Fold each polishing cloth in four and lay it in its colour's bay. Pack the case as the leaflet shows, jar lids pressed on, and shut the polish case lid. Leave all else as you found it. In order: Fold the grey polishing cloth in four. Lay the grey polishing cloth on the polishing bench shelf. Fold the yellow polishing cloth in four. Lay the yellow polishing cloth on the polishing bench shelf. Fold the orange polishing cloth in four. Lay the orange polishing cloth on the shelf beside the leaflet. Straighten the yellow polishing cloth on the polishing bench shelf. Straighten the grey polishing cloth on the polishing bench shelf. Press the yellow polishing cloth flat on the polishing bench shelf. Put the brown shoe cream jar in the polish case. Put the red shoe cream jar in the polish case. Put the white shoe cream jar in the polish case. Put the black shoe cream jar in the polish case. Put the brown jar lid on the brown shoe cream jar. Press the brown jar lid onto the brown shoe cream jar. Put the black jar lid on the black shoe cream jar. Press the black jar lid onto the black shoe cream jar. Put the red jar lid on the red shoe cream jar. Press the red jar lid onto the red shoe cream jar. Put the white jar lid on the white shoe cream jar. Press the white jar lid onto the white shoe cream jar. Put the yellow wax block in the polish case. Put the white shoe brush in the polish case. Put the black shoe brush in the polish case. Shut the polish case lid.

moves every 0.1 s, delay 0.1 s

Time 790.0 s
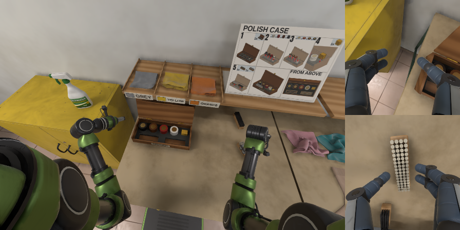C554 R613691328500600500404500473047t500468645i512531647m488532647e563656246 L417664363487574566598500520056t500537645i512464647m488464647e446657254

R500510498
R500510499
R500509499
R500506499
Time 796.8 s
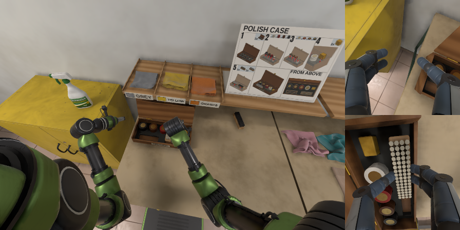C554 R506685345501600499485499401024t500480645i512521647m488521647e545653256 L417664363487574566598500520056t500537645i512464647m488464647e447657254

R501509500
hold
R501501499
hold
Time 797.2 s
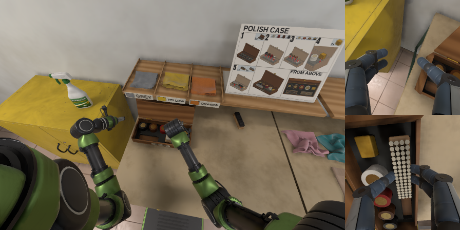C554 R506689346501600499485499401024t500480645i512521647m488521647e545654256 L417664363487574566598500520056t500537645i512464647m488464647e447657254

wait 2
R500500498501500501500
Rt500511497i500489496m500489496
R499501497
hold
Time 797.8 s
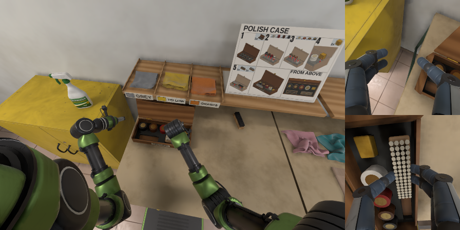C554 R506689345500600500485500401024t500480645i512521647m488521647e546654255 L417664363487574566598500520056t500537645i512464647m488464647e447657254

R499501498
hold
hold
hold
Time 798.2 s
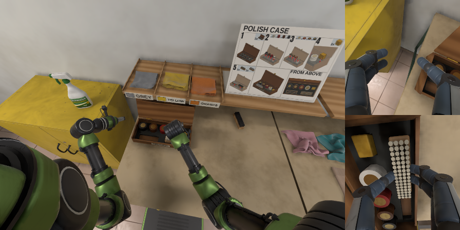C554 R506690345500600500485500401024t500479645i512520646m488520646e546654255 L417664363487574566598500520056t500537645i512464647m488464647e447657254

R501500499500501501500
hold
R501500499
R501501499500500500500
R501502499
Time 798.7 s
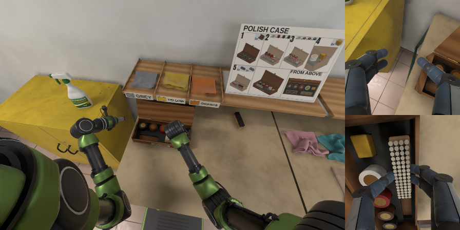C554 R506690345499600500484500401024t500479645i512520646m488520646e546654255 L417664363487574566598500520056t500537645i512464647m488464647e447657254

R501503499
R500503499
R500503499
R500503499
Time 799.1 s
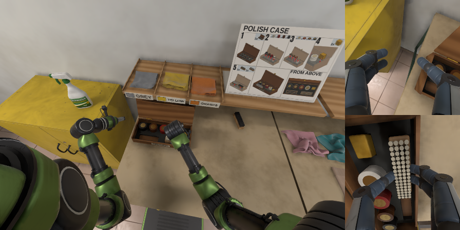C554 R506691345499600500484500401024t500479645i512520646m488520646e546654254 L417664363487574566598500520056t500537645i512464647m488464647e447657254

R500503499
R501503499
R501503499
R501503499
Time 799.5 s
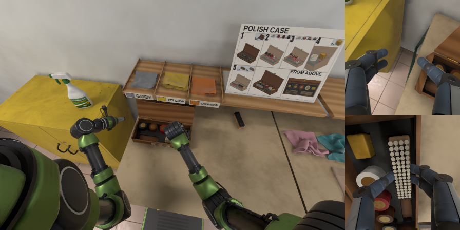C554 R506692345499600500484500401024t500479645i512520646m488520646e546654254 L417664363487574566598500520056t500537645i512464647m488464647e447657254

R501503499
R500502499
R500502499
hold
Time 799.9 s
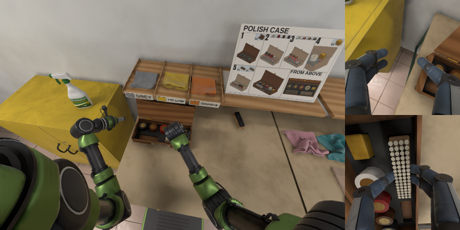C554 R506693345499600500484500401024t500479645i512520646m488520646e546654254 L417664363487574566598500520056t500537645i512464647m488464647e447657254

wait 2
Rt500509497i500493498m500493498
Rt500503499i500497499m500497499
Rt500499500i500501500m500501500
Rt500498500i500502500m500502500
Rt500497500i500503500m500503500
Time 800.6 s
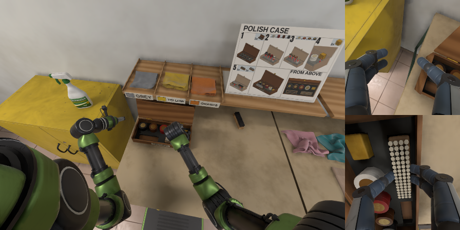C554 R506694345499600500484500401026t500478645i512521646m488521646e546654254 L417664363487574566598500520056t500537645i512464647m488464647e447657254

Rt500497500i500504500m500504500
Rt500497500i500503500m500503500
hold
Ri500501500m500501500
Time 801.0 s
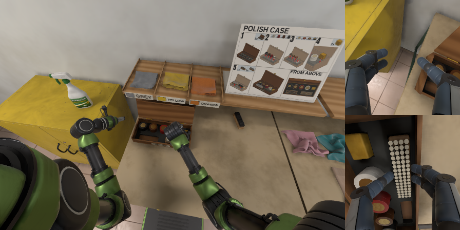C554 R506694345499600500484500401033t500474646i512524646m488525646e546654254 L417664363487574566598500520056t500537645i512464647m488464647e447657254

Rm500501500
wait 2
R501495499t500495500i500505500m500505500
R501490499
R501485499i500505500
R502484499
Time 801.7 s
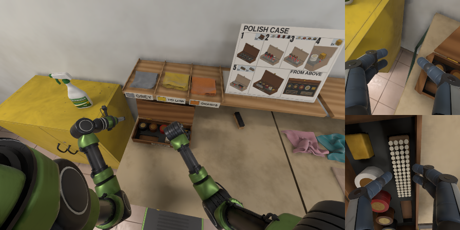C554 R506693345499600500484500401041t500470646i512528646m488528647e546654254 L417664363487574566598500520056t500537645i512464647m488464647e447657254

R507483497500501501500m500501500
R514482496
R524482495501503503500
R532484494501505504500
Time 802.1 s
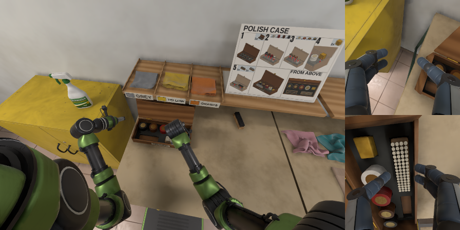C554 R507687345499600500483500401045t500468646i512530646m488530647e546654254 L417664363487574566598500520056t500537645i512464647m488464647e447657254

R538487493501508504500
R541490492501509504500
R543494492501510505500
R544496493502510505500
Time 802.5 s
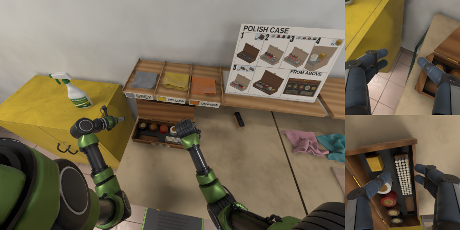C554 R517683343495600501477500403045t500468646i512530646m488530647e551655250 L417664363487574566598500520056t500537645i512464647m488464647e447657254

R544496494502511505500
R545496494502511505500
R545497494502511505500
R545498495503512505500
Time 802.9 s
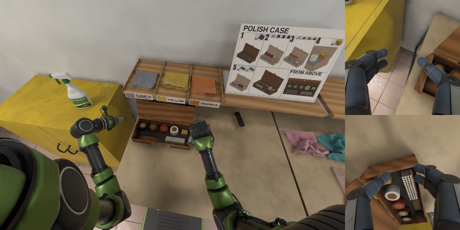C554 R532682341488599504465500406045t500468646i512530646m488530647e555656244 L417664363487574566598500520056t500537645i512464647m488464647e446657254

R545499496503513505500
R546500497504514504500
R545500498504515504500
R545500499505515504500
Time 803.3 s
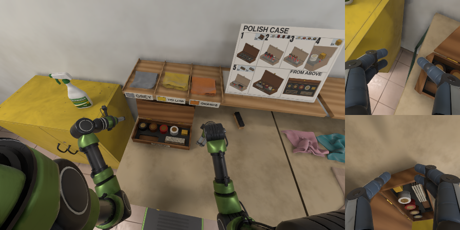C554 R546681340483598510452501412045t500468646i512530646m488530647e557657239 L417664363487574566598500520056t500537645i512464647m488464647e446657254

R544500501505516505500
R544501501505516505500
R544502501505516504500
R544503501505516504500
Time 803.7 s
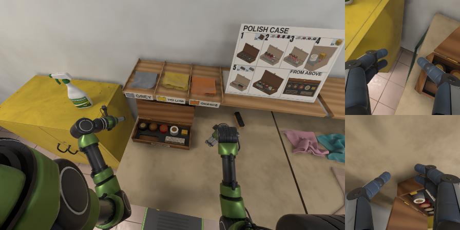C554 R561682341480596518438502422045t500468646i512530646m488530647e558657236 L417664363487574566598500520056t500537645i512464647m488464647e446657254

R545503501505517504500
R545502500506517505500
R544501500506517504500
R543500500505516504500
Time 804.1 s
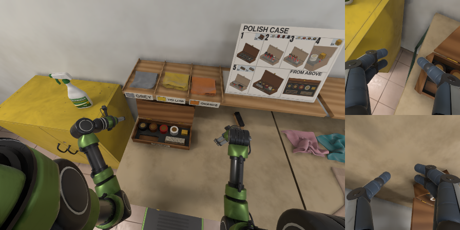C554 R573682342479594526426502433045t500468646i512530646m488530647e558657234 L417664363487574566598500520056t500537645i512464647m488464647e446657254

R543500501505516504500
R542501502505516504500
R541502505506516504500
R540502509506516503500
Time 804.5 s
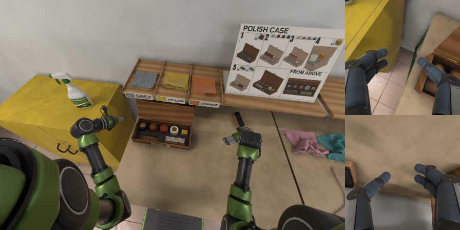C554 R589683343480591536414501449045t500468646i512530646m488530647e558657235 L417664364487574566598500520056t500537645i512464647m488464647e446657254

R538503514506516503500
R536504518506515502500
R535505522506514502500
R534505524506514501500
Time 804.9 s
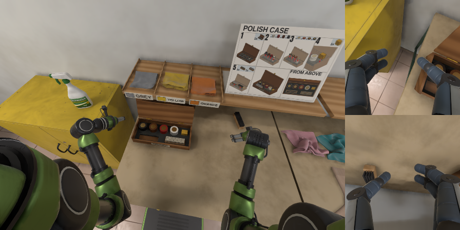C554 R601684347483588545406500465045t500468646i512530646m488530647e560657239 L417664364487574566598500520056t500537645i512464647m488464647e446657254

R534505526505514501500
R532505527505514501500
R529506528505513501500
R525507530504512500500
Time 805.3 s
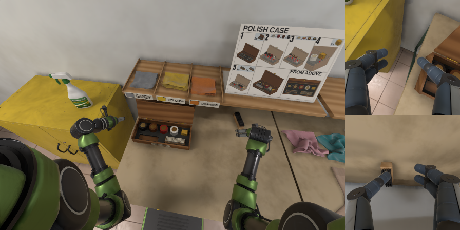C554 R612686355489585552402500480045t500468646i512530646m488530647e564656247 L417664363487574566598500520056t500537645i512464647m488464647e446657254

R519509532502510500500
R513510535501508500500
R507511538499505500500
R502512540498504500500
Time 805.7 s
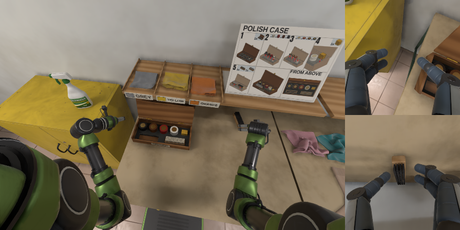C554 R620689366495583556400500492045t500468646i512530646m488530647e568654256 L417664363487574566598500520056t500537645i512464647m488464647e446657254

R499511541496502499500
R498510540495502499500
R498508534494501499500
R499506526
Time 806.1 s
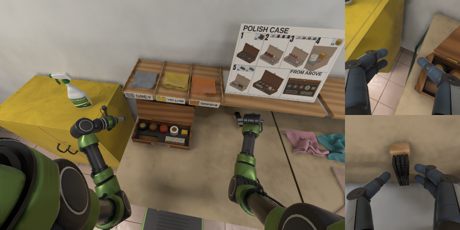C554 R620693379497585553400500495045t500468646i512530646m488530647e572649269 L417664363487574566598500520056t500537645i512464647m488464647e446657253

R499503515497500500500
hold
hold
hold
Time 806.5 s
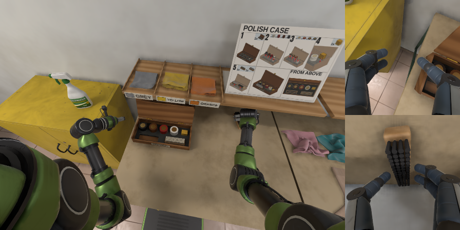C554 R620695386498587549400500496045t500468646i512530646m488530647e573645276 L417664363487574566598500520056t500537645i512464647m488464647e446657253

hold
R500500499499500500500
R500502499498500500500
R500503499497499500500
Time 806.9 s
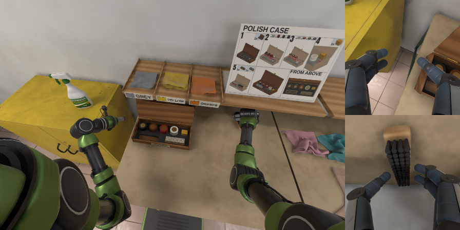C554 R620695386498587549400500496045t500468646i512530646m488530647e573645277 L417664363487574566598500520056t500537645i512464647m488464647e446657253

R500503499497499500500
hold
hold
hold
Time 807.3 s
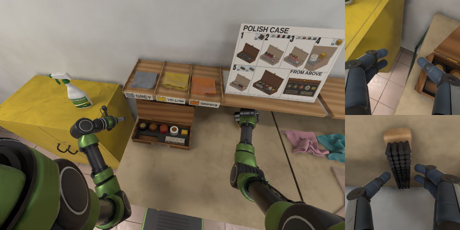C554 R620696386497589546400500495045t500468646i512530646m488530647e574644278 L417664363487574566598500520056t500537645i512464647m488464647e446657253

hold
Rt500505500i500495500m500495500
hold
Rt500505500
Rt500505500i500495500m500495500
Rt500505500i500495500m500495500
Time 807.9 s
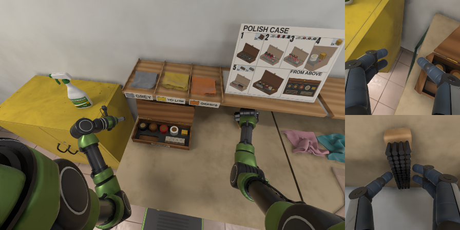C554 R620696386497589545400500495036t500473646i512526646m488526646e574644278 L417664363487574566598500520056t500537645i512464647m488464647e446657253

Rt500505500m500495500
Rt500505500i500495500m500495500
Rt500503500i500496500m500495500
Rt500501500i500500501m500499500
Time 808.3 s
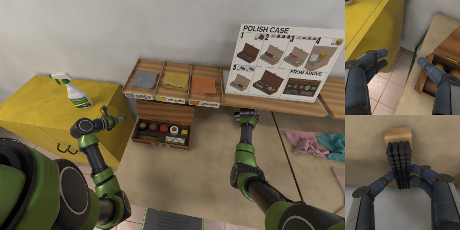C554 R620696386497589546400500495026t500478646i512521647m488521647e574644278 L417664363487574566598500520056t500537645i512464647m488464647e446657253

Rt500506498i500497499m500496499
Rt500511496i500493497m500493497
Rt500514494i500490496m500490496
Rt500513495
Ri500490497m500489497
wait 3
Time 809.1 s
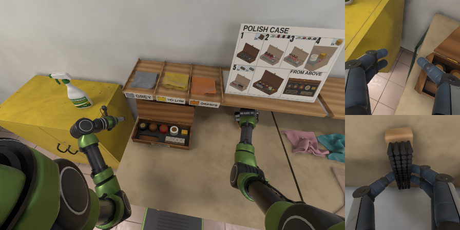C554 R620696386497589546400500495024t500480645i512521646m488521647e574644278 L417664363487574566598500520056t500537645i512464647m488464647e446657253

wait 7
R500497496501500500500
R500495494502500500500
R500494492503500500500
R500494491503500500500
R500495486
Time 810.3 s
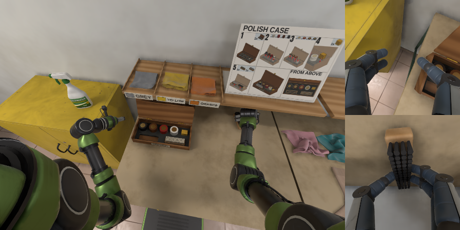C554 R620695385497588547400500495024t500480645i512521646m488521647e573645276 L417664363487574566598500520056t500537645i512464647m488464647e446657253

R501496480
R501497470
R502497463
R501497457500499500500
